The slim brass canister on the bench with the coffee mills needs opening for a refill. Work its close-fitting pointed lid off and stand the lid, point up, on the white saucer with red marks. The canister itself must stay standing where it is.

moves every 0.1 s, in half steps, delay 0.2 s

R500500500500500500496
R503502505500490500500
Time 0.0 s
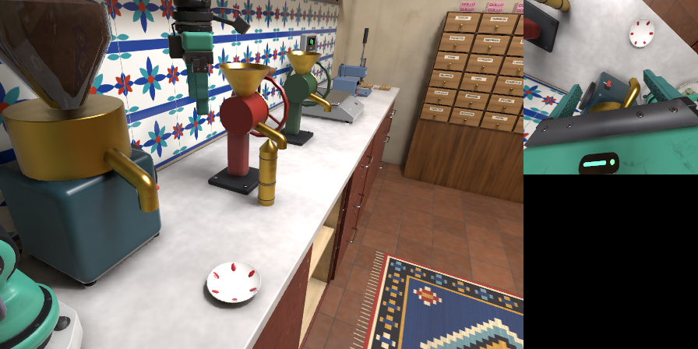C526 R469540401500600500531500405110

R508506512500476500497
R516510523500464500500
R523514532500458500497
R530516540500456500500
R531518542500456500496
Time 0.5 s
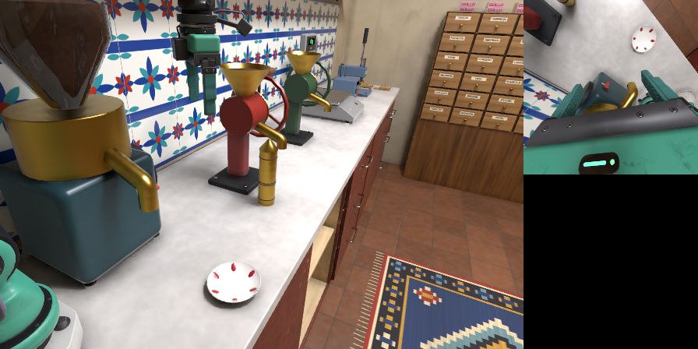C526 R471541404500600500545500411100

R533520544500458500500
R533520544500458500497
R535522543500458500500
R533522542500458500496
R533522544500458500500
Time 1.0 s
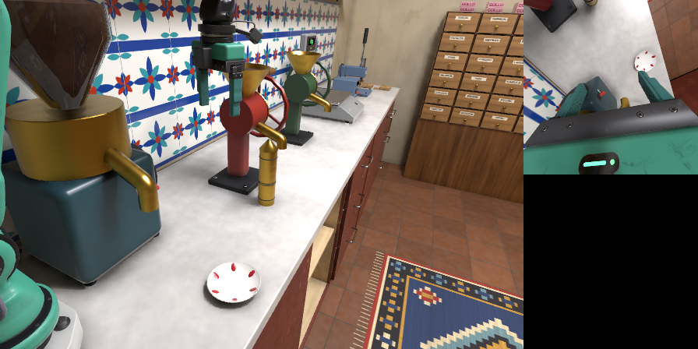C526 R479546415500600500575500434093

R530522546502456498497
R531522544502456498500
R531522544500458500496
R533524544500458500500
R533526544500458500497
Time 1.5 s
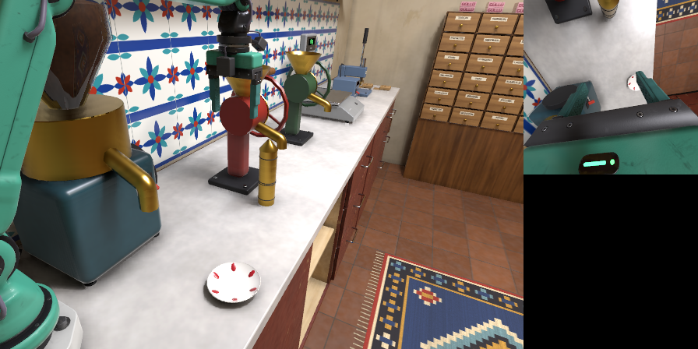C526 R486550423500600500592500460082

R533526544500456500500
R531528544500458500496
R531528544502458498500
R529528542502458498497
R531528542500456500500
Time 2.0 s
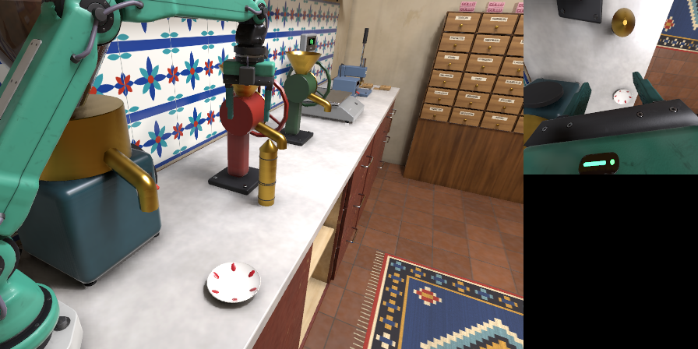C526 R493556434500600499600500493075

R531530544500456500497
R531532544500458500500
R529532542500458500497
R528534539500460500500
R526534537500464500500
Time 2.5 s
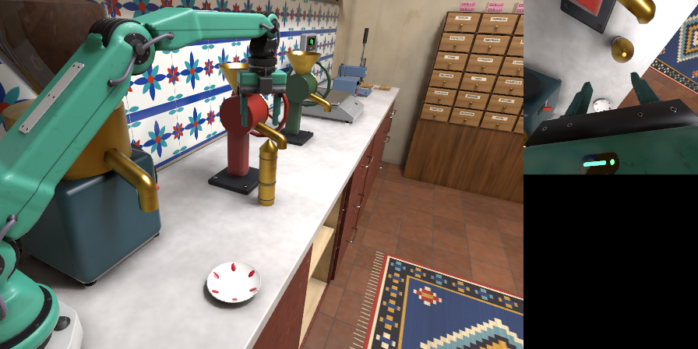C526 R500563443500600500596500527066

R523532532502474498500
R518526526502486498500
R511520516
R506514509
R503508505500500500500
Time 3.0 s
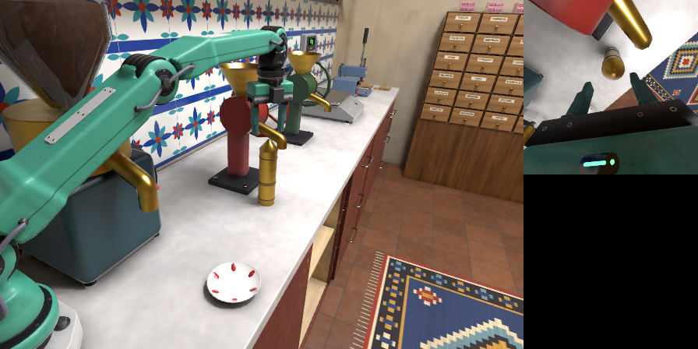C526 R506569450500600500588500547066

hold
hold
hold
R502514500
R502528502500500500497
R502542502500500500507
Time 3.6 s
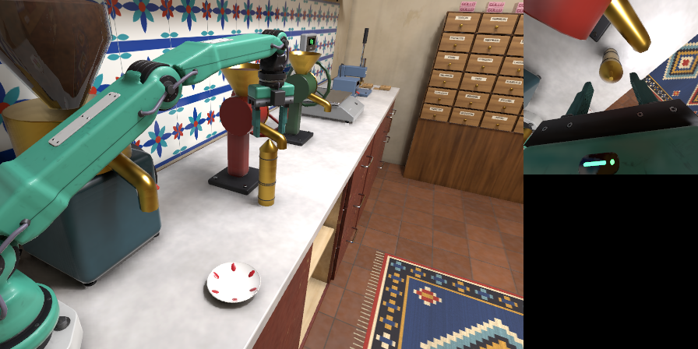C526 R506571451500600500588500547066

R500548502500500500505
R500544500
R500534500500500500497
R500522500
R500514498
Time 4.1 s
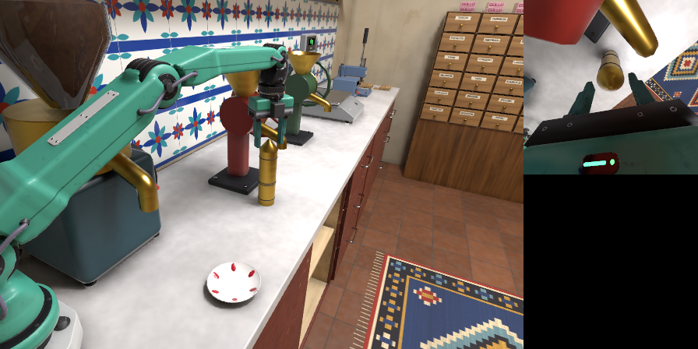C526 R506580452500600500588500547058

hold
hold
hold
R500500500500500500490
hold
hold
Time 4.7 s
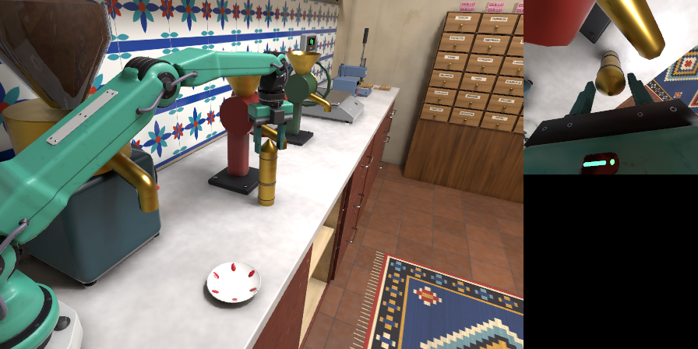C526 R507583451500600500588500547058

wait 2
R500494500500500500497
R500490500
R500482500
R500478500
R500476500
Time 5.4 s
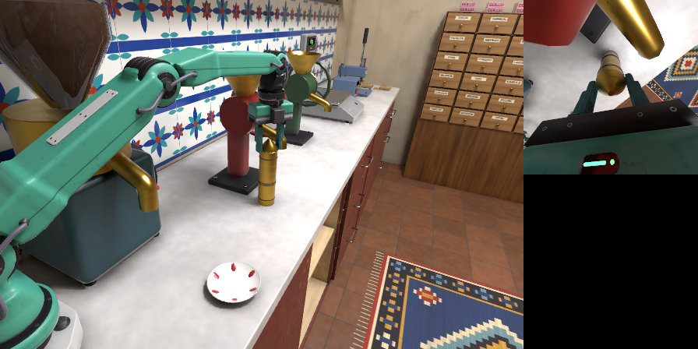C526 R506582451500600500588500547051

R500476500
hold
R500492500
hold
hold
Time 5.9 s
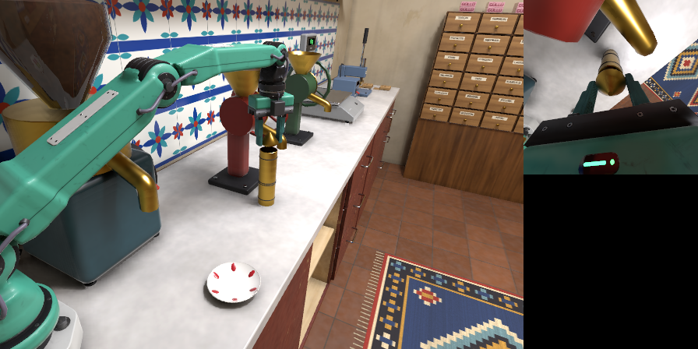C526 R507577451500600500588500547051

R497496481
R493494458
R487492435
R484496420
R480502405
R478510397
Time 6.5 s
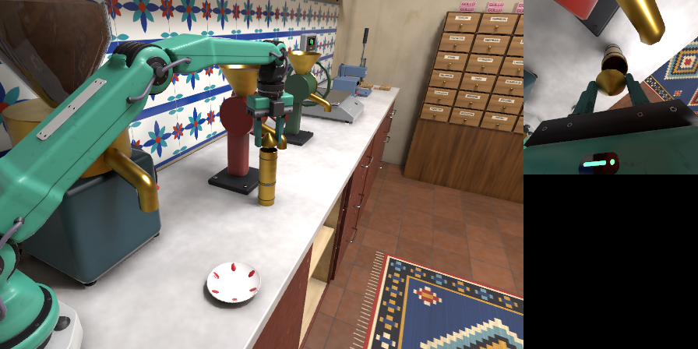C526 R505576445500600500588500547051

R477520388
R476530386
R476538386
R474546392
R478552397
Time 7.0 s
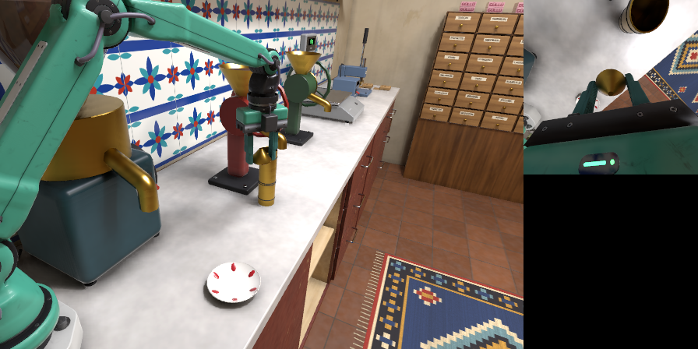C526 R500579422500600500588499547051

R479556399
R481560401
R481562401
R481566403
R481570403
